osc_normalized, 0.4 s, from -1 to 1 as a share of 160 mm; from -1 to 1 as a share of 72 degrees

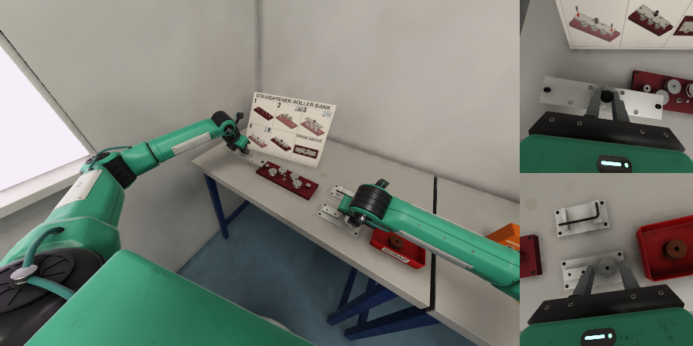R 568 -147 52, 45 -13 -88, -27 -96 0, 47. L 731 348 96, 48 -13 -87, -27 -96 0, 21. Base. Camera 133 32 579, 68 27 -68, 37 -93 0

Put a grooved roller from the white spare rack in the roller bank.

[-0.001, -0.001, -0.150, 0.000, 0.000, 0.000, 0.15, 0.000, 0.000, 0.000, 0.000, 0.000, 0.000, 0.99, 0.000, 0.000, 0.000]
